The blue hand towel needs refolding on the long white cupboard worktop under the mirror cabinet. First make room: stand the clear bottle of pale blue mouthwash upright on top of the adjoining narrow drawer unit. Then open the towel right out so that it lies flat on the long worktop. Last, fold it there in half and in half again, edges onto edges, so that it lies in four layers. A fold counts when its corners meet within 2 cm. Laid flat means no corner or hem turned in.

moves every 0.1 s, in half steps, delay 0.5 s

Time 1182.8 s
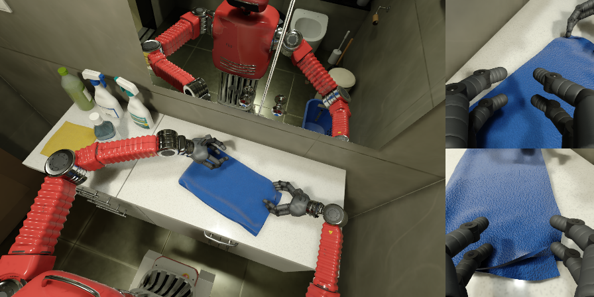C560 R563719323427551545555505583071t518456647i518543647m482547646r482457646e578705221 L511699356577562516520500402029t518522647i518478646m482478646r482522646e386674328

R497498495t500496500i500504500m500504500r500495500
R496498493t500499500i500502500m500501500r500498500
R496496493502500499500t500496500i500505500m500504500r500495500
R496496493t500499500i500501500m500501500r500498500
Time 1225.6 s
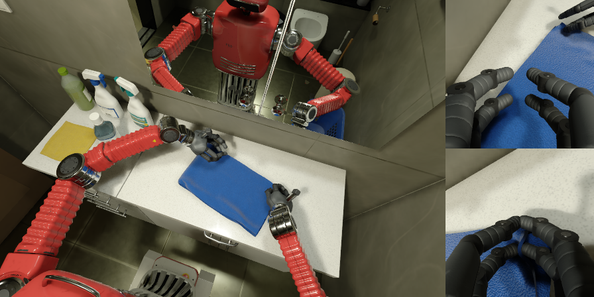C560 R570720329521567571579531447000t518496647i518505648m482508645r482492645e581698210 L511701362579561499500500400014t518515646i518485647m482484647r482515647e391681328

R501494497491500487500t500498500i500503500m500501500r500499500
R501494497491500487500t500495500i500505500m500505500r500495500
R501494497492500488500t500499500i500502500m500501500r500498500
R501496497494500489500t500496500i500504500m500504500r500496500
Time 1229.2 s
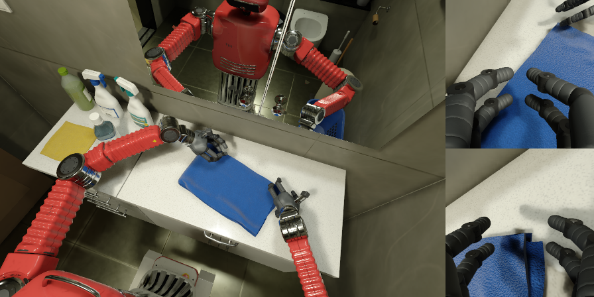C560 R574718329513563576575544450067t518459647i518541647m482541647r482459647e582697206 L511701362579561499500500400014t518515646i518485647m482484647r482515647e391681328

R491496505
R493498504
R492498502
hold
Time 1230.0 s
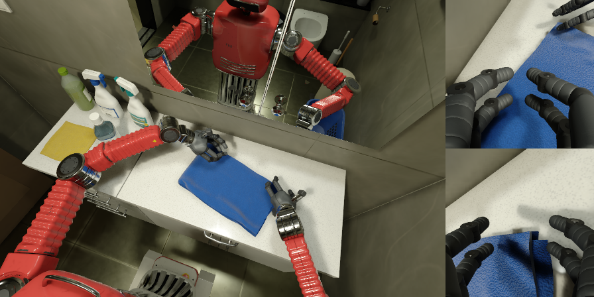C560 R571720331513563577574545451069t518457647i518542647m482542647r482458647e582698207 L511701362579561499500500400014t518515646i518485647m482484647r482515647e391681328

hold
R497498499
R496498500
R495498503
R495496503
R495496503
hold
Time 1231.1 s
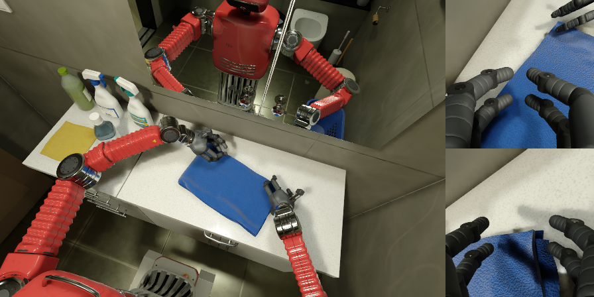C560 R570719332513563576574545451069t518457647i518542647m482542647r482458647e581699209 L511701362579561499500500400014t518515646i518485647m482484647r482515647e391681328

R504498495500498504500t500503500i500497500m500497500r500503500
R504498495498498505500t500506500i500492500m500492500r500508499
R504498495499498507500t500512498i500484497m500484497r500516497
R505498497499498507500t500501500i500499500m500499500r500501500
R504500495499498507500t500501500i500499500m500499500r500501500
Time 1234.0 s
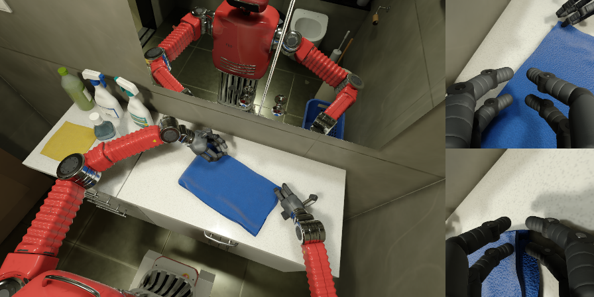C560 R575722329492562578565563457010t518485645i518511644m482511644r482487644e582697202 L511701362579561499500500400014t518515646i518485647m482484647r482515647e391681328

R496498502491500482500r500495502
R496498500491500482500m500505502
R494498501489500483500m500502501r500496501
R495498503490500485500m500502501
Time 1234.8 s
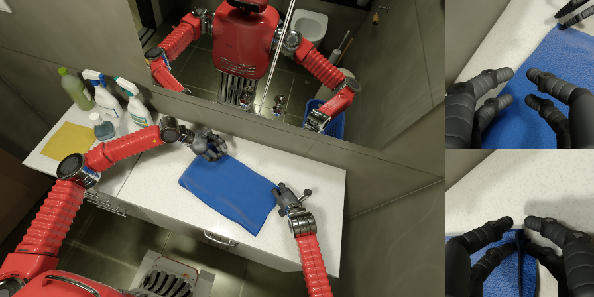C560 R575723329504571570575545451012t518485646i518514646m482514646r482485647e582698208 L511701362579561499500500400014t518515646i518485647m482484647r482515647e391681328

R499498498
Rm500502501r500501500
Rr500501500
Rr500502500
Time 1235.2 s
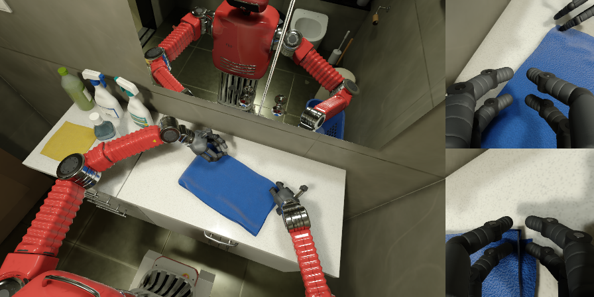C560 R574723330510575565578535448013t518485646i518514646m482514646r482483647e581698213 L511701362579561499500500400014t518515646i518485647m482484647r482515647e391681328

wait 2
Rr500502499
R500500500501500502500
R500500500502500504500
R499500498504500503500t500501500m500501500e502496490
R499500498505500504500m500499500e502494490
R499500498504500507500i500499500m500499500r500502500
R499500498505500509500t500501500i500497499m500496499r500504499
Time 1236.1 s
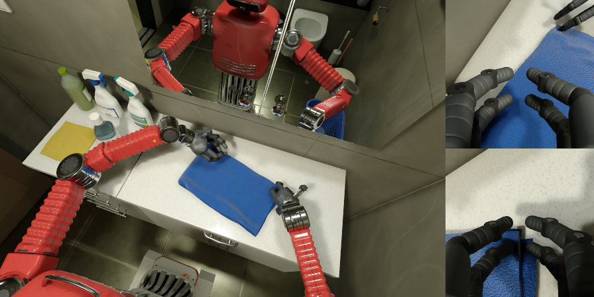C560 R574723330511575565578534448013t518485646i518514646m482515647r482485647e581698213 L511701362579561499500500400014t518515646i518485647m482484647r482515647e391681328

R500500500506500508500t500505498i500491497m500492497r500509497
R500500500506500508500t500499500i500500501m500500501r500501500
R499500498505500506500t500503499i500496499m500495499r500506498
R499498498505500506500t500498501i500502502m500501501r500499501
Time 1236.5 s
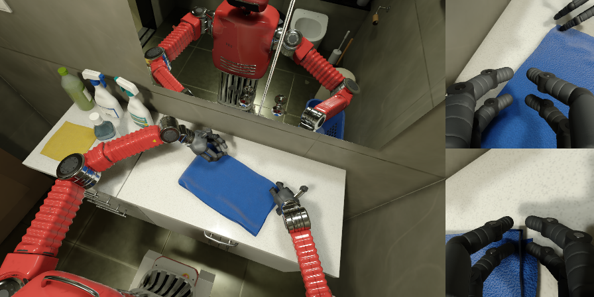C560 R574723330508574567577538449013t518486646i518514646m482514647r482485647e581697212 L511701362579561499500500400014t518515646i518485647m482484647r482515647e391681328

R497500499505500509500t500501500i500498499m500498499r500503499
R500500500505500509500t500508497i500487494m500487494r500514494
R500500500506500508500t500501501i500498501m500498501r500502501
R497500499506500508500t500502502i500499502m500501502r500498501
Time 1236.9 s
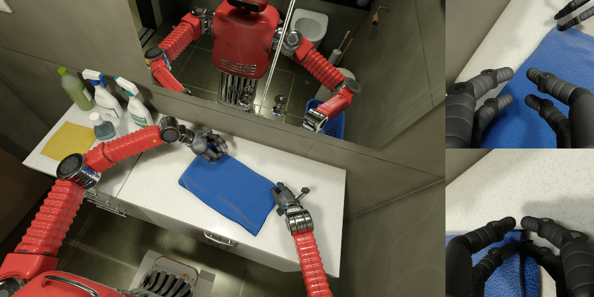C560 R574723330504572570575544450007t518488645i518510646m482511646r482488646e582697210 L511701362579561499500500400014t518515646i518485647m482484647r482515647e391681328

R497498499506500508500t500501502i500500503m500503502
R497500499505500509500t500504500i500497500m500503500
R499500498505500509500t500506500i500495500
R499500498505500506500i500494500
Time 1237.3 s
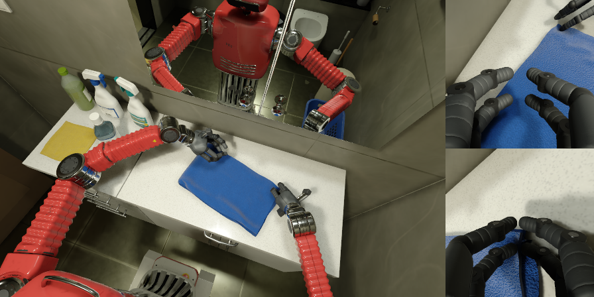C560 R573723330500569572572550452000t518491645i518505644m482508645r482489646e582698208 L511701362579561499500500400014t518515646i518485647m482484647r482515647e391681328

R497500499505500504500t500506499
R497500499t500508496i500490495m500495498r500508497
Rt500517491i500476486m500481491r500522490
Rt500526484i500465475m500470482r500533481
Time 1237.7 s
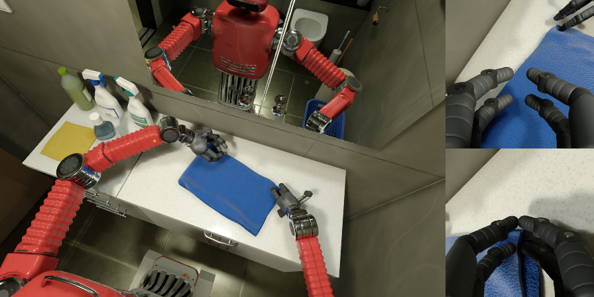C560 R573723330496566575569556454000t518492647i518506647m482509646r482487647e582698206 L511701362579561499500500400014t518515646i518485647m482484647r482515647e391681328

Rt500527483i500462472m500468480r500535478
hold
R500498500
hold
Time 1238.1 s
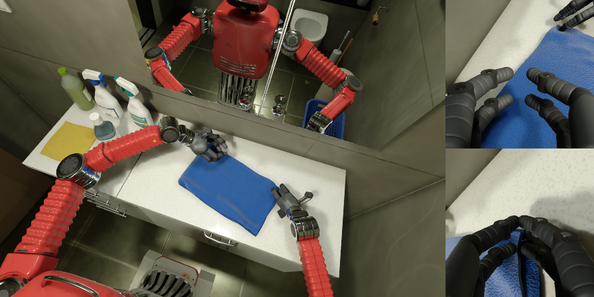C560 R573723330494564576567559455000t518494648i518505648m482508645r482489646e582698204 L511701362579561499500500400014t518515646i518485647m482484647r482515647e391681328

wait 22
R499496498
R499494498
R499490498
R499488498
R500486500
R500486500
R497486499
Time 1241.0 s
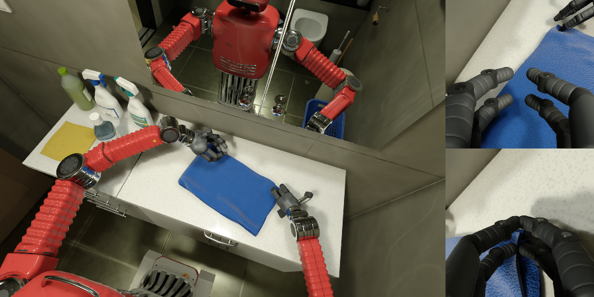C560 R573723330494565576567559455000t518495647i518505647m482506644r482490646e582698205 L511701362579561499500500400014t518515646i518485647m482484647r482515647e391681328

R497488499
R499488498
R499490498
hold
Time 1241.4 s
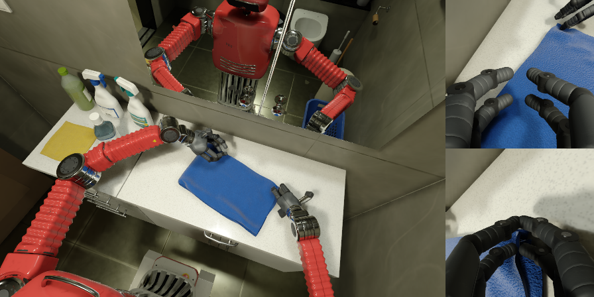C560 R573722330494565576567559455000t518495647i518505647m482506644r482490646e582697205 L511701362579561499500500400014t518515646i518485647m482484647r482515647e391681328

hold
hold
hold
hold
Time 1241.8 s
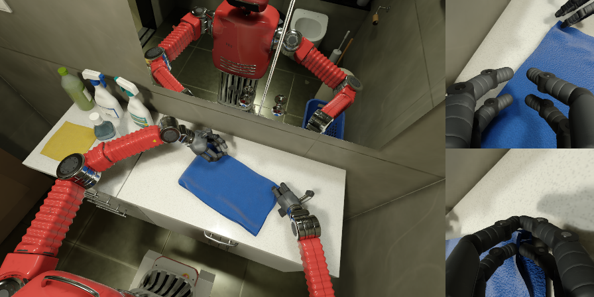C560 R573720331494565576567559455000t518495647i518505647m482506644r482490646e582697205 L511701362579561499500500400014t518515646i518485647m482484647r482515647e391681328

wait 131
R499494498
R499492498
R500490500
R498488501
R497488499
R497488499
R499490498
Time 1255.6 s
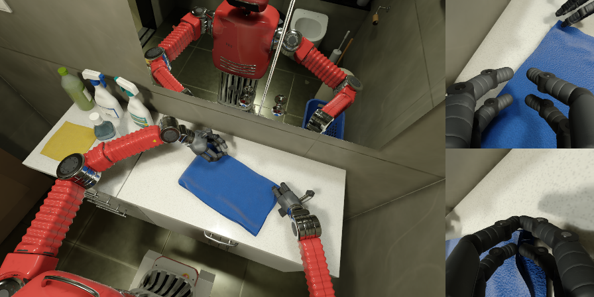C560 R573719331494565576567559455000t518495647i518505647m482506644r482490646e582697205 L511701362579561499500500400014t518515646i518485647m482484647r482515647e391681328

R499492498
hold
R499494498
hold
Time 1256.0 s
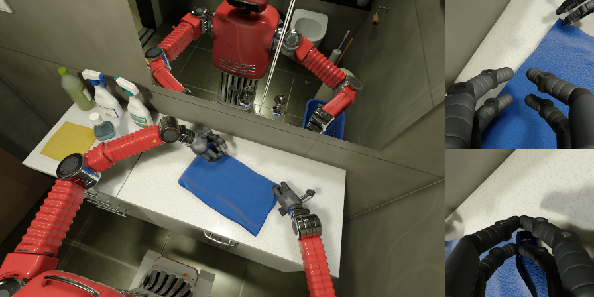C560 R573718331494564576567559455000t518495647i518505647m482506644r482490646e582697206 L511701362579561499500500400014t518515646i518485647m482484647r482515647e391681328

hold
hold
hold
hold
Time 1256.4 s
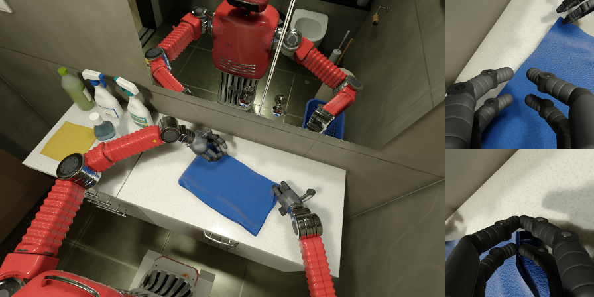C560 R572717331494565576567559455000t518495647i518505647m482506644r482490646e582696206 L511701362579561499500500400014t518515646i518485647m482484647r482515647e391681328

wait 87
R497498499
R496498500
R494496501
R493496504
R491496505
R491498505
R492496502
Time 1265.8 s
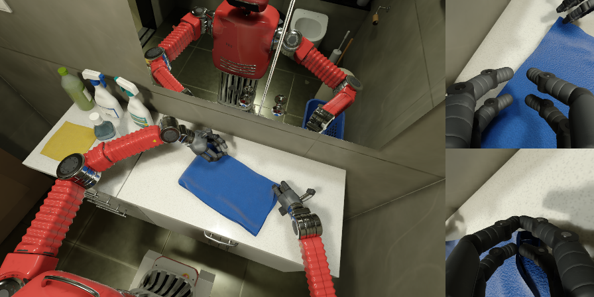C560 R572716331494564576567559455000t518495647i518505647m482506644r482490646e582696206 L511701362579561499500500400014t518515646i518485647m482484647r482515647e391681328

R494496501
hold
hold
hold
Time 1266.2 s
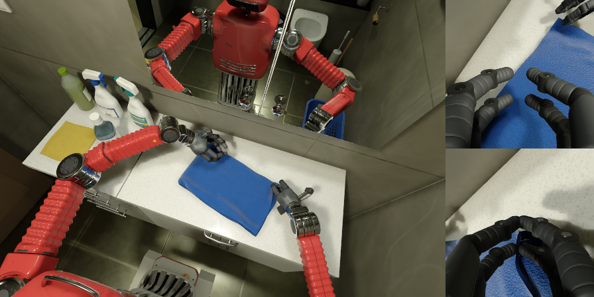C560 R571717332494565576567559455000t518495647i518505647m482506644r482490646e582697207 L511701362579561499500500400014t518515646i518485647m482484647r482515647e391681328

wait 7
R498496496
R496496493
R494496492
R493496490
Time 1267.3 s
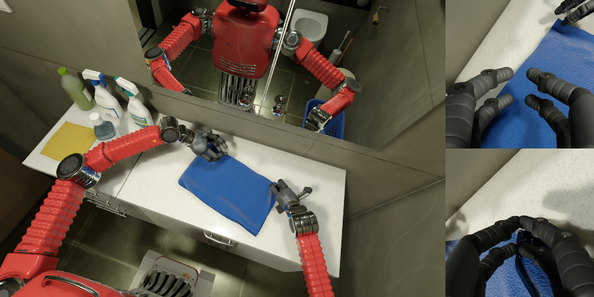C560 R570716333494565576567559455000t518495647i518505647m482506644r482490646e582697208 L511701362579561499500500400014t518515646i518485647m482484647r482515647e391681328

R490496489
R489496488
R491496487
R492496488
R493496490
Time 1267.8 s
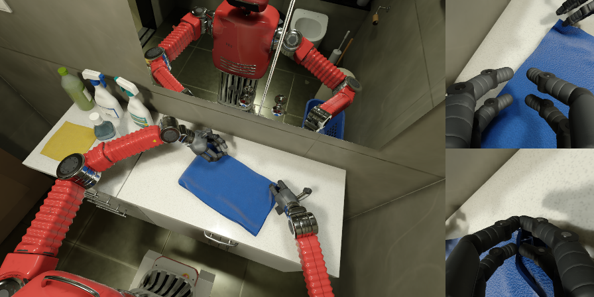C560 R569716332494565576567559455000t518495647i518505647m482506644r482490646e582697207 L511701362579561499500500400014t518515646i518485647m482484647r482515647e391681328

R495496494
R497496495
hold
hold
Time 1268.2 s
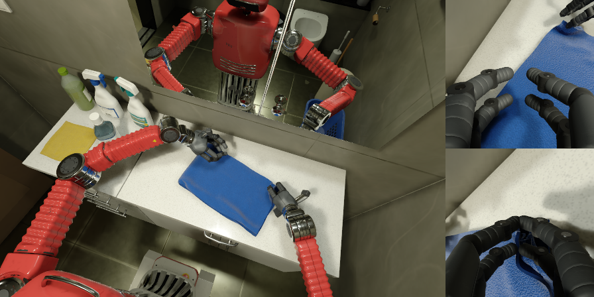C560 R567716330494564576567559455000t518495647i518505647m482506644r482490646e582696205 L511701362579561499500500400014t518515646i518485647m482484647r482515647e391681328

hold
hold
hold
hold
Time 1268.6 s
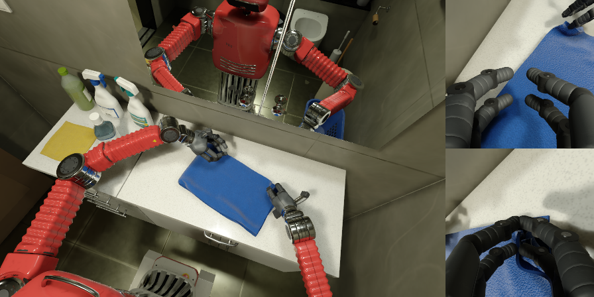C560 R566716328494565576567559455000t518495647i518505647m482506644r482490646e582696204 L511701362579561499500500400014t518515646i518485647m482484647r482515647e391681328

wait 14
R498494501
R499490503
R498484505
R497482506
R497482506
R498480505
R498480505
R497482506
R497484506
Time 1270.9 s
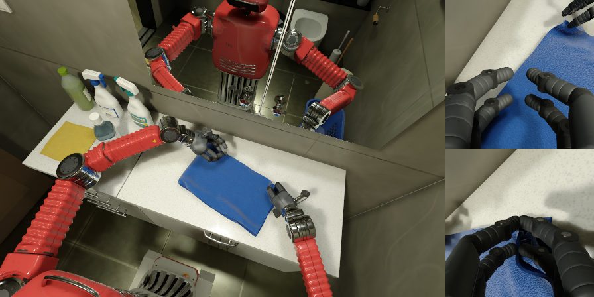C560 R566715329494564576567559455000t518495647i518505647m482506644r482490646e582696205 L511701362579561499500500400014t518515646i518485647m482484647r482515647e391681328

R497488504
hold
hold
hold
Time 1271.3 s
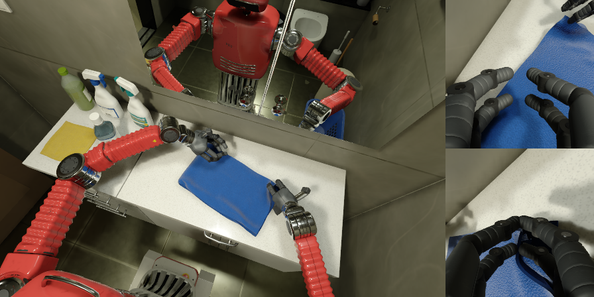C560 R566711331494565576567559455000t518495647i518505647m482506644r482490646e582696208 L511701362579561499500500400014t518515646i518485647m482484647r482515647e391681328

hold
hold
hold
hold
